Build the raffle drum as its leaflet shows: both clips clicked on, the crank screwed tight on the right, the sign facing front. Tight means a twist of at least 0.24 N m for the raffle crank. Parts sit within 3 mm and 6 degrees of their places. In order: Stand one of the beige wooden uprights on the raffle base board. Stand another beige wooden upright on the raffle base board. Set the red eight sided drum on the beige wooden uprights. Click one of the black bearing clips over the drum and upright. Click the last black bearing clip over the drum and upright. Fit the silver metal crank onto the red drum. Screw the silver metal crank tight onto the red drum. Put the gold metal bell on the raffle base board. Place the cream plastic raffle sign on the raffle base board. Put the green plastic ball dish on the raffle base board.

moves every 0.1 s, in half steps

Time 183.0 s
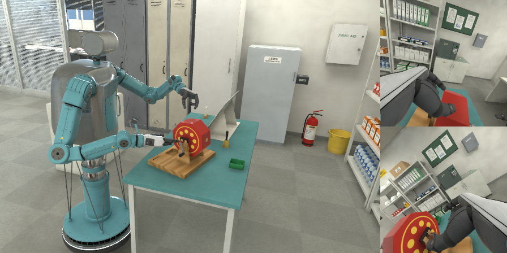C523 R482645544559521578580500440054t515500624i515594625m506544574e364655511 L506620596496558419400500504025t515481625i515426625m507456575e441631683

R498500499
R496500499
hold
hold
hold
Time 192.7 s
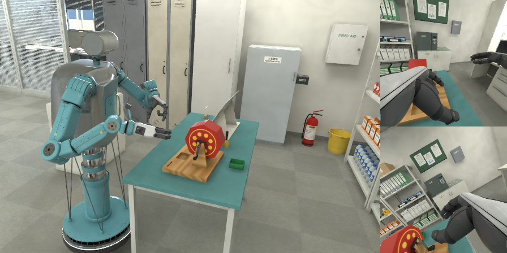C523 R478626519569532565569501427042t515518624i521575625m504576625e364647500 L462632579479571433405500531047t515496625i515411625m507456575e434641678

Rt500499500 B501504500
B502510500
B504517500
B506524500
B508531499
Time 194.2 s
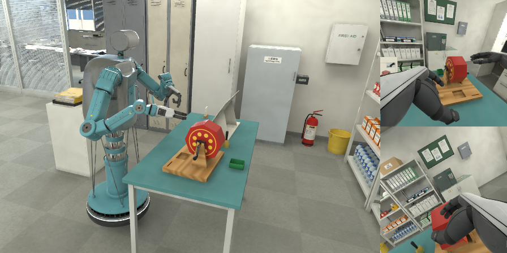C523 R495626585569532565568501427044t515517624i521576625m504576625e382647566 L479632645478571433405500531047t515496625i515411625m507456575e452641744

B517569499
B517569499
B516567499
B516565499
B515562499
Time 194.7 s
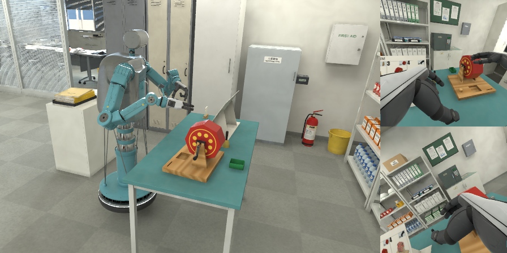C523 R505626622569532565568501427044t515517624i521576625m504576625e391647604 L489632682478571433405500531047t515496625i515411625m507456575e462641781

B514559500
B513555500
B512550499
B511545499
B510539500
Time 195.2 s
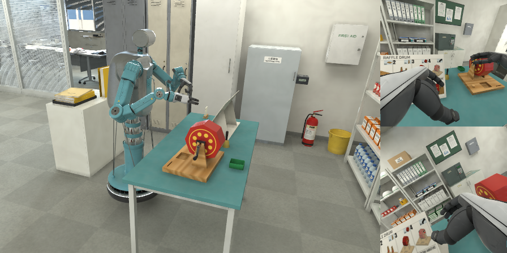C523 R513626651569532564568501426044t515517624i521576625m504576625e399647633 L497632711478570433405500532047t515496625i515411625m507456575e470641810

B508533500
B507526500
B505520499
B503513500
hold
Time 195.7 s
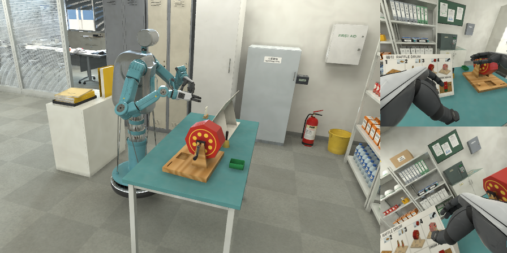C523 R517626664570532564568501426044t515517624i521576625m504576625e403647646 L501632725478570433405500532047t515496625i515411625m507456575e474641823

hold
hold
hold
hold
hold
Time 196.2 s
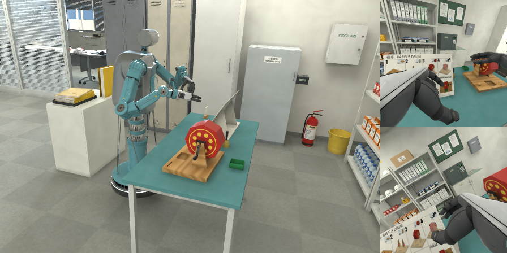C523 R517626664569532564568501426044t515517624i521576625m504576625e403647646 L501632724478571433405500532047t515496625i515411625m507456575e474641823

hold
R511518491500502500500
R524536482499504502500
R538556472497504503500
R545568464497506503500
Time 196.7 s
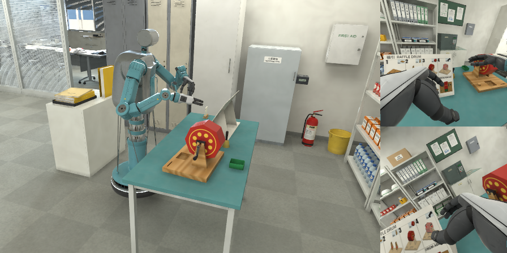C523 R521633661570533563566501425044t515517624i521576625m504576625e405648647 L501632724478571433405500532047t515496625i515411625m507456575e474641823

R550576461497508503500
R550578461497508503500
R550578459497508503500
R550578459497508503500
R552578460497508503500
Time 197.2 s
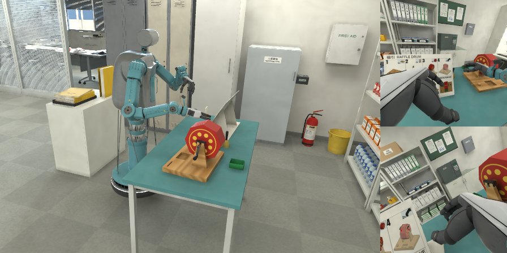C523 R535654650573537557561501421044t515517624i521576625m504576625e413651649 L501632724478571433405500532047t515496625i515411625m507456575e474641823

R552578462497508503500
R552578460497510503500
R550578461497510503500
R547572464497508503500
R542562467497506503500
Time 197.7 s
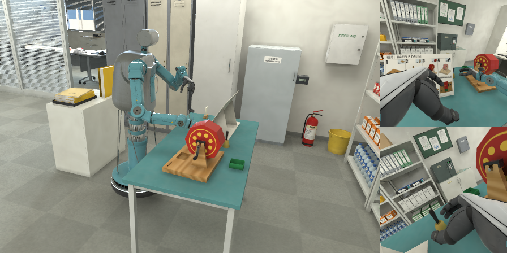C523 R548674639576540551556500417044t515517624i521576625m504576625e427650649 L501632724478571433405500532047t515496625i515411625m507456575e474641823

R530544476497504503500
R520528483
R509514492499502502500
R503504497
hold
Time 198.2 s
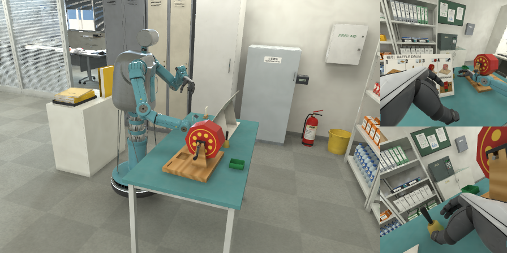C523 R553681635576542549554500416044t515517624i521576625m504576625e434647648 L501632724478571433405500532047t515496625i515411625m507456575e474641823

hold
hold
R518490503
R534480506
R546474508
